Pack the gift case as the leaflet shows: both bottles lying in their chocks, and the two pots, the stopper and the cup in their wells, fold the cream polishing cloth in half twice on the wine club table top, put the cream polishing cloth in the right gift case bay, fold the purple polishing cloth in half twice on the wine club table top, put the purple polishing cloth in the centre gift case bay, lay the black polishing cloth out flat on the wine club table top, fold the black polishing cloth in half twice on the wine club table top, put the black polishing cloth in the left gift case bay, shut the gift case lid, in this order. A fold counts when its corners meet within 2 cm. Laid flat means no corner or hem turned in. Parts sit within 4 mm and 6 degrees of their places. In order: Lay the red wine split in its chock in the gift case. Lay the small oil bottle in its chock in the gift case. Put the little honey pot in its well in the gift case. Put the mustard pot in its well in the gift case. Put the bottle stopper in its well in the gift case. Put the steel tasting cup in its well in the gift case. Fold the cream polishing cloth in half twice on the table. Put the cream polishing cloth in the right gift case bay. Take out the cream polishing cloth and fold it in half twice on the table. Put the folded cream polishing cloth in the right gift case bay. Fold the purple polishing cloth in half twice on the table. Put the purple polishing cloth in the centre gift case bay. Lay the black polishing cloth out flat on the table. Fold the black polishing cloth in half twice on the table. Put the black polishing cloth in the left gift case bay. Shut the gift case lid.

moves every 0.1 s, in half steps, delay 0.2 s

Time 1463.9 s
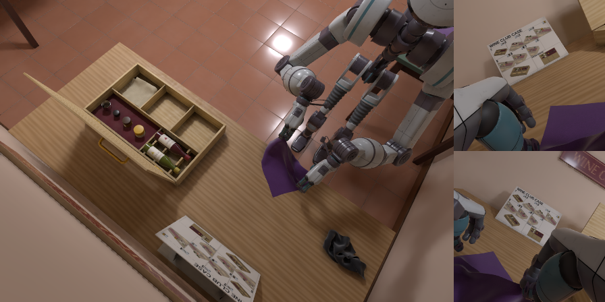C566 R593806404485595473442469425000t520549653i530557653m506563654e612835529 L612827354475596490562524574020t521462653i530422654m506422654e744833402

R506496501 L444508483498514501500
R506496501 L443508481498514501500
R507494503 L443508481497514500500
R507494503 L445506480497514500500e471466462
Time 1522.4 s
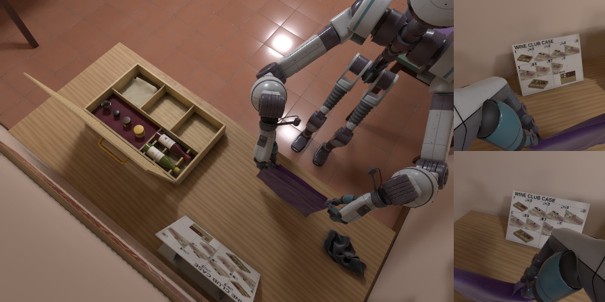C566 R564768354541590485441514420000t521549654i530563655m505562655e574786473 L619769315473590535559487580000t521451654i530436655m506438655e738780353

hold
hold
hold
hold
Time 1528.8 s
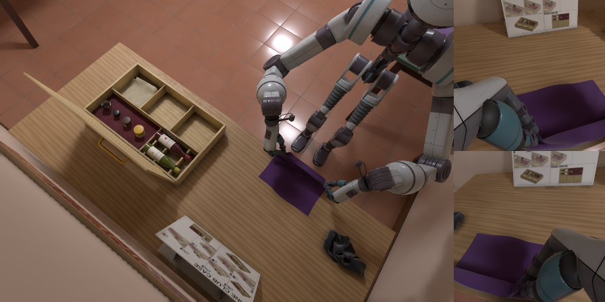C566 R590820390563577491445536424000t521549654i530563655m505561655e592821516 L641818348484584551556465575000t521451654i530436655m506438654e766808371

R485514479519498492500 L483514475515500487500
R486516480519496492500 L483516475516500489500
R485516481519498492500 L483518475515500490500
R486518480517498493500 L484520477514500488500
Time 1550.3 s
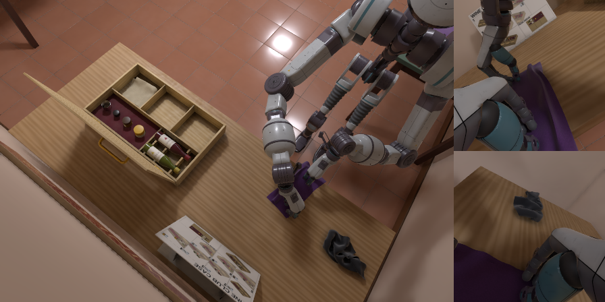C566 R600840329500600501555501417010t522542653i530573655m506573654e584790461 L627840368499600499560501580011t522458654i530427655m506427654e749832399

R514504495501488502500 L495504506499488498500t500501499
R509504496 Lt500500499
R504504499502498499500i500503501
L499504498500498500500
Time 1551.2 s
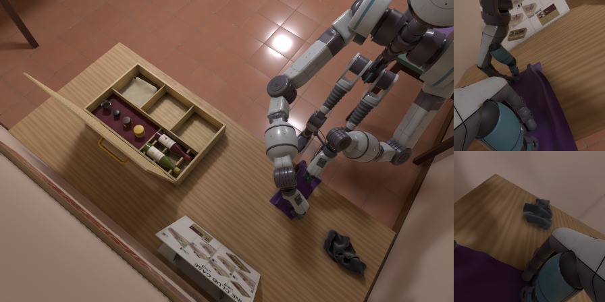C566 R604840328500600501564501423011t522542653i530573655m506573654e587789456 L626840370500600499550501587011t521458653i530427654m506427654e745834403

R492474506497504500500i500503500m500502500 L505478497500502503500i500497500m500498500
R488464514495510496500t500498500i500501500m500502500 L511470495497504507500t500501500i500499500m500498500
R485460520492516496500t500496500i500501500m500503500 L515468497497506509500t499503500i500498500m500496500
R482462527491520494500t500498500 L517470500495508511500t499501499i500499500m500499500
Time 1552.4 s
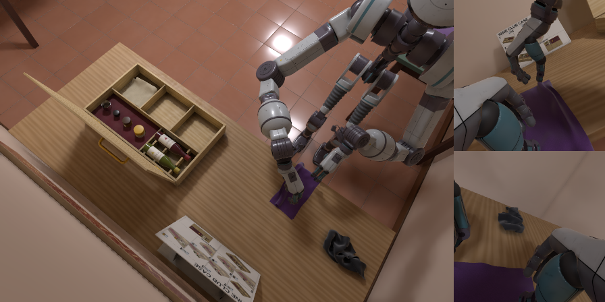C566 R598825343509598483535481408028t521534653i530582655m506582654e576797483 L634828369479597490556520581026t521465653i530419655m506419654e761834403

R492490547488524489500t500496500i500504500m500504500 L521494502490506514500t500504500i500496500m500496500
R494490548486522488500t500499500i500501500m500501500 L521494502490504514500t500501500i500499500m500499500
R493492546486522488500t500495500i500504500m500504500 L519496503491504516500t500504500i500496500m500496500
R493490546489524488500t501499500i500501500m500501500 L521496505491504516500t500501500i500499500m500499500
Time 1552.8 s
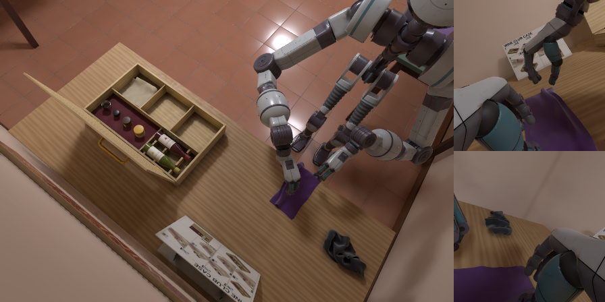C566 R597822352514595473516471406034t521531653i530585655m506585654e575801499 L638827369469594484556531577032t521468653i530416655m506416654e773834405

R493490546489524488500t501496500i500504500m500504500 L521494502491504516500t500504500i500496500m500496500
R498492546488522489500t500499500i500501500m500501500 L519494503491504516500t500501500i500499500m500499500
R504500544487520492500t500495500i500504500m500504500 L518498505491504516500t500504500i500496500m500496500
R513504542487518495500t500498500i500501500m500501500 L517502507490504514500t501501500i500499500m500499500
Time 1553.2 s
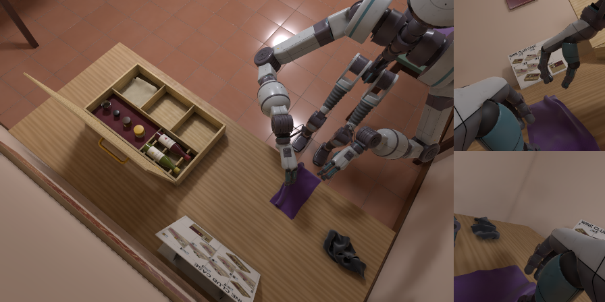C566 R596819361516591462498462407040t521528653i530588655m506588654e576806514 L641825370458589480554542573038t521471653i530413655m506413654e783834410

R518508543483516497500t500495500i500504500m500504500 L515504507489504512500t501505500i500496500m500496500
R524510544481514501500t500499500i500501500m500501500 L513508508490504514500t500501500i500499500m500499500e541498530
R528514544481514501500t500496500i500504500m500504500 L511508509490502514500t500505500i500496500m500496500e537500535
R531514541481514501500t500499500i500501500m500501500 L512508511489502512500t500501500i500499500m500499500
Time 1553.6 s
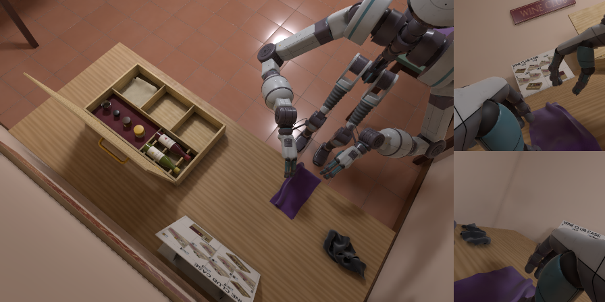C566 R598820370514586451485453413046t521525653i530591655m506591654e583813528 L644825371449583476552552568044t522474653i530410655m506410654e793833415

R533514543483512500500t500496500i500504500m500504500 L511508509489504512500t500504500i500496500m500496500
R533516543483512500500t500499500i500501500m500501500 L513510508490504514500t500501500i500499500m500499500
R531516541481514501500t500496500i500504500m500504500 L513508508490502514500t500504500i500496500m500496500
R531516541481514501500t500499500i500501500m500501500 L512510511489502512500t500501500i500499500m500499500
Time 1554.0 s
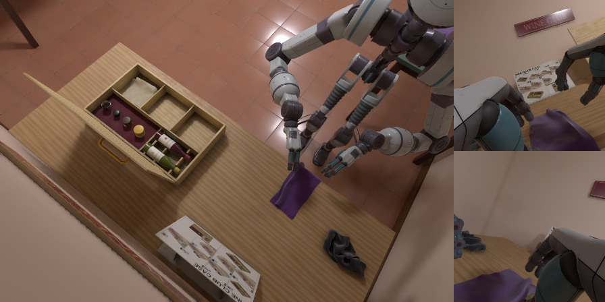C566 R604821378509579439478442422052t521522653i530594655m506594655e597823541 L646826373441576471548561563050t521476653i530407655m506407655e800833422

R531514541481514501500t500496500i500504500m500504500 L512508511489504512500t500505500i500496500m500496500
R530514540481514501500t500499500i500501500m500501500 L513510508490504514500t500501500i500499500m500499500
R531518537481514501500t500495500i500504500m500504500 L513512508492504513500t500505500i500496500m500496500
R532520536482512503500t500499500i500501500m500501500 L511514509492502513500t500501500i500499500m500499500
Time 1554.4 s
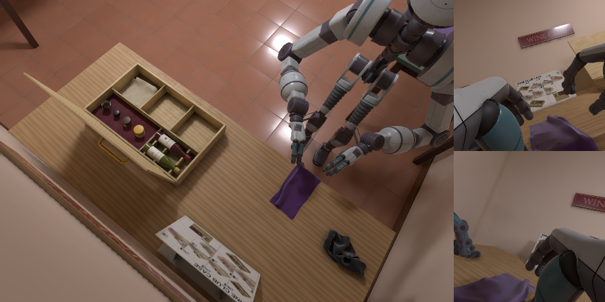C566 R610823386503570428471432433058t521519653i530597655m506597655e618833552 L649827375434568468544570557056t521480653i530404655m506404655e805834432

R533526533483510504500t500495500i500504500m500504500 L510514510489502512500t500505500i500496500m500496500
R532530531483510504500t500499500i500501500m500501500 L509520513489504512500t500501500i500499500m500499500
R531536527483508504500t501496500i500504500m500504500 L506524513489504512500t500504500i500496500m500496500
R533538523483506507500t501499500i500501500m500501500 L506528513489504512500t500501500i500499500m500499500
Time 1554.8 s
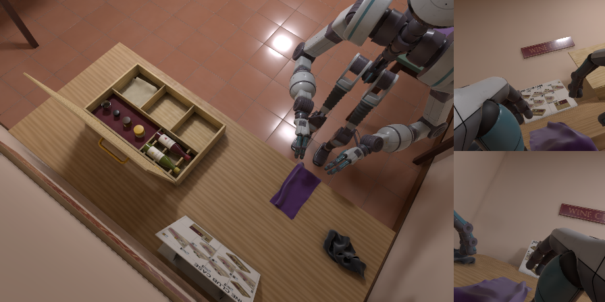C566 R616827394496560420467424444064t521516653i530600655m505600655e642839560 L651829377427559465538577551062t521483653i530401655m506400655e807836446

R531538520483504507500t500496500i500504500m500504500 L504530512489504512500t500505500i500496500m500496500
R527540518485504506500t500499500i500501500m500501500 L502532510488502511500t501502500i500499500m500499500
R521538510487502506500t500495500i500504500m500504500 L499532506490502510500t501505500i500496500m500496500
R517538500491502504500t500498500i500501500m500501500 L495534503493502507500t500501500i500499500m500499500
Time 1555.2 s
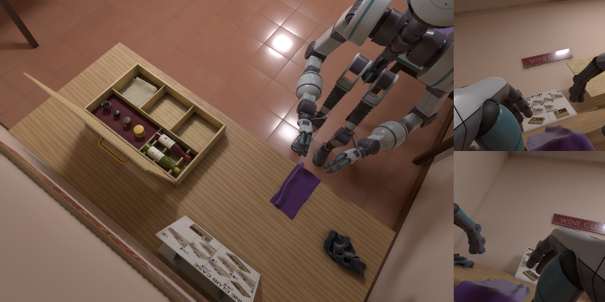C566 R622834398490550414469416455070t521513653i530603655m505603655e661840566 L652834379421550463533584544068t521486653i530398655m506398655e802839464

R509536489495500503500t500495500i500505500m500504500 L489532495t500504500i500495500m500496500
R505534482497500502500t500495500i500506500m500506500 L487534492498500504500t500506500i500493500m500493500
R500532478t500495500 L485532489t500506500m500494500
R499532481498500501500t500499500i500501500m500501500 L486532490498500501500t500501500i500499500m500499500e458510520
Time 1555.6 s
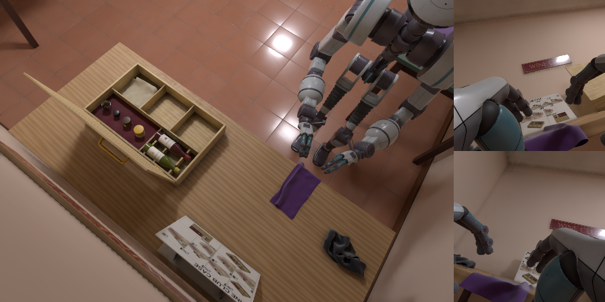C566 R625841398487544411471413461077t521509653i530606655m505606655e669840565 L651841379419545462529587539075t521489653i530394655m506395655e793841478

R499524484498500501500t500498500i500501500m500501500 L487524492t500502500i500499500m500498500e468508513
R499516491 L492518496t500502500e479504508
R499506496 L498506497498500501500e493502500
hold
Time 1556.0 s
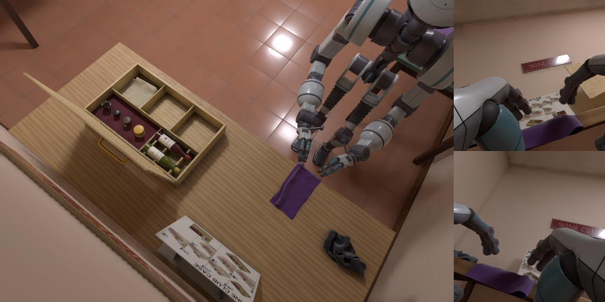C566 R625847394487543410472412462084t521506653i530610655m505610655e669842561 L648847378418543461528588538083t521494653i530390655m506390655e784843482

L500500500
hold
hold
hold
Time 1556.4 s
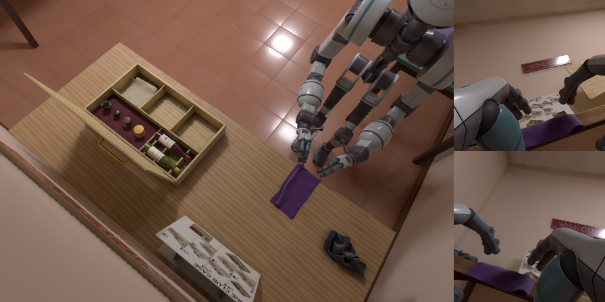C566 R625847394487543411472412462085t521505653i530611655m505611655e669842560 L648847377418542461528588538086t521495653i530389655m506389655e783843482

R500500497 L499502498
R500502493498500501500 L497502492
R499502488t500499500i500501500m500501500 L496502488t500501500i500499500
R498504487 L496502488
R498502487 L498502490
R499502488 L496502491498500501500
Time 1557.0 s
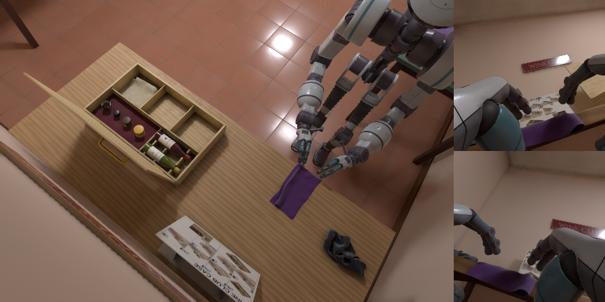C566 R625848393487542410472411463086t521505653i530611655m505611655e669843559 L647847376418542461528588538086t521495653i530389655m506389655e783844481

R499500488498500501500i500501500m500501500 L496502491t500501500i499499500m500499500
R499502488t500499500 L496502491
R499502488 L496502488
R499502488 L496502488
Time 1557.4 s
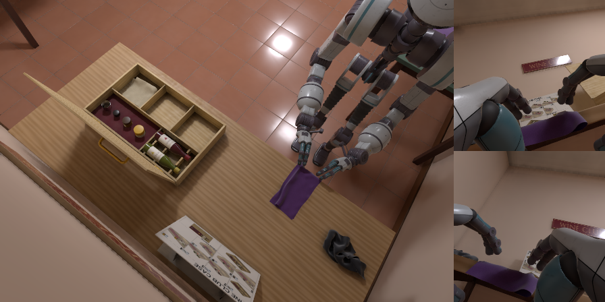C566 R624848390486542410473411463087t521504653i530612655m505612655e669844557 L646848374418542461527589537087t521496653i530389655m506388655e781844479

R496500488 L498502490498500501500
R496500488498500501500i500501500m501501500 L496502491i500499500m500499500
R498502490 L495502489
R499502488 L495502489
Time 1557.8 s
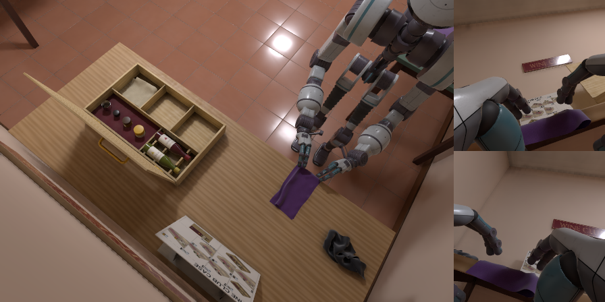C566 R624848387486541410473411463088t521504653i530612655m505612654e668844554 L646848372418541461527589537088t521496653i529388655m505388655e780845477

R499502488 L498502490
R499502488 L498502490498500501500
R498502490498500501500 L495500489
R495500489 L493500490
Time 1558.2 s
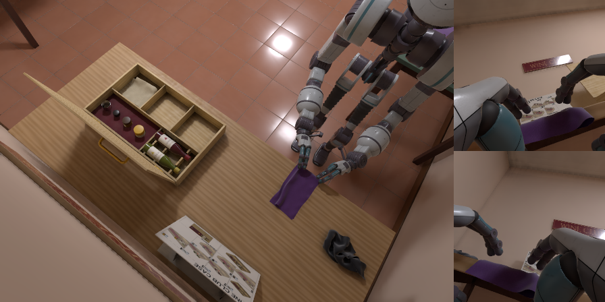C566 R624849385486540410473411464089t521503653i530613655m506613654e668845552 L645849369418541461527589536089t521497653i529387655m505387655e779845476

R495502489 L495502489
R495502489 L496502491
R495500489 L495502489
R493498490 L493500490
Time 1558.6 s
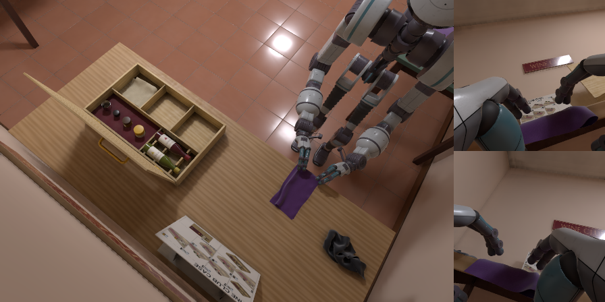C566 R623849383486540409474410465089t521503653i530613655m506613654e667846549 L644849367417540460527590536089t521497653i529387655m505387655e777846474

R493500490 L493500490
R493500490 L493500490
R493498490 L493500490
R493498490 L493500490
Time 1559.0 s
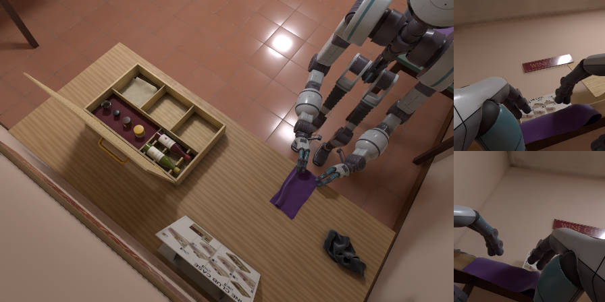C566 R622849381486540409474410465089t521503653i530613655m506613654e666846547 L642849365418540460527590536089t521497653i529387655m505387655e776846472

R493500490 L494500492
R493498490i500499500m500499500 L494498492i500501500m500501500
R493496490t500504500 L494496492t500497500
R494496492t500501500i500501500 L494494492t500500499i500499500
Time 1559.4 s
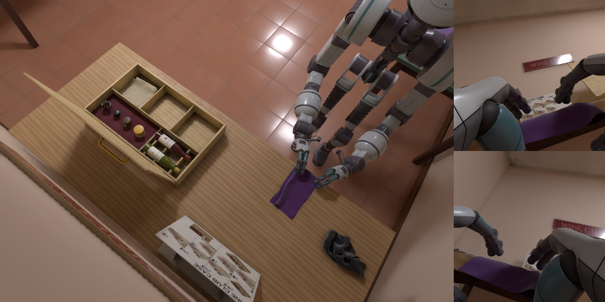C566 R620849378486540409474410465089t521503653i530613655m506613654e665846545 L641849363418540460527590536089t521497653i529387655m505387655e775847470

R498496497t500501500i500498500m500498500 L497494495t500499500i500502500m500502500
R501494502t500507500i499496500m500497500 L498492501t500492500i500505500m500504500
R502492506t500501500i500501500m500499500 L502492506t500498500i500499499m500501500
R503492508t500503500i500500499m500497500 L505492507t500497500i500500499m500503500
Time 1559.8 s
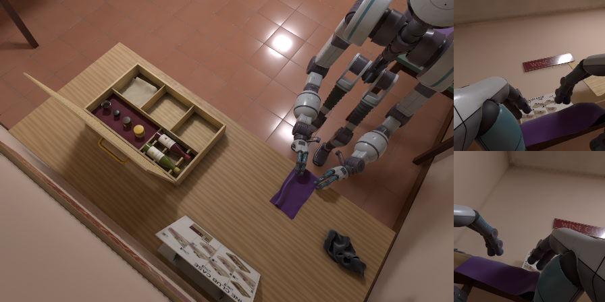C566 R619848377486540409474410465087t521505653i530613655m506612654e664847544 L640848362418540460527590536088t521496653i529387655m505388655e774847468

R506492508i500497500m500497500 L505494507i500502500
R506494508t500503500i500497500m500495500 L506494508t500493500i500505500
R506494508i500495500 L507496510t500498500i500503500
R506494508t500504500i500498500m500499500 L509496509t500497500i500504500m500504500
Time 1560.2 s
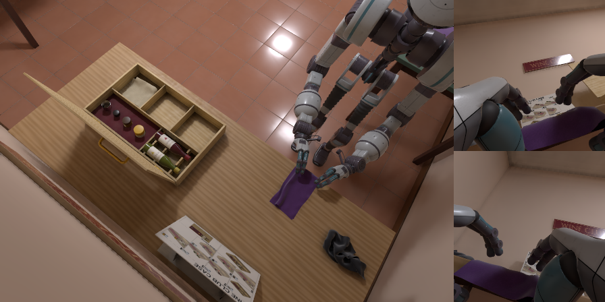C566 R620846378486540409474410465081t521508653i530610655m506609655e664846545 L641846363418540460527590536081t521492653i529389654m506391655e776847468

R507494510t500499500i500501500m499500500 L506496508t500498500i500505500m500505500
R507496510t500502500i500499500m500497500 L506494508t500498500m500505500
R507496510t500504500i500496500m500495500 L507494510t500490500i500506500
R506494508i500496500m500495500 L507494510t500499500i500501500
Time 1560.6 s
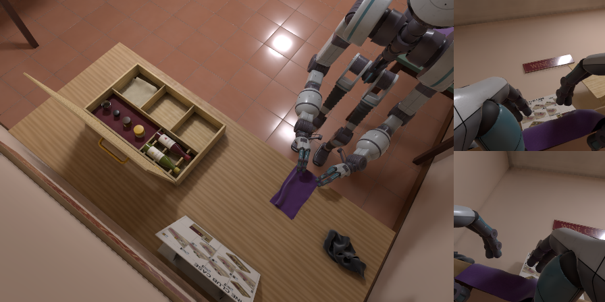C566 R621845380486540409474410465075t521511653i530607655m506606655e665846547 L642846365418540460527590536073t521488653i529395654m506395655e778846469

R506494508t500504500i500496500m500495500 L507494510t500498500i501503500m500504500
R506494508t500503500i500496500 L506494508t500497500i500504500
R505494507t500504500i500495500m500497500 L506494505t500501500i500501500m500501500
R505494507i500495500m500498500 L506494505t500498500i500503500m500503500
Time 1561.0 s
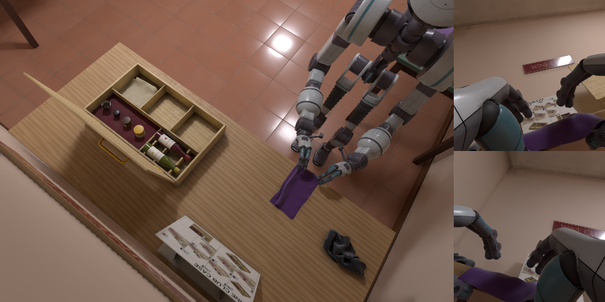C566 R623844382486540409474410465067t521515653i530604655m506601655e666846549 L643844367418540460527590536065t521483653i529399654m506398655e779846471

R506494505t500505500m500497500 L505494507t500495500i500504500
R506496505t501516498i500490499m500493499 L503494505t500499500i500501500m500501500
R505494504t500501500i500498500m500498500 L504494502t500497500i500503500m500503500
R502494503t500499500i500499500 L504494502t500497500i500503500
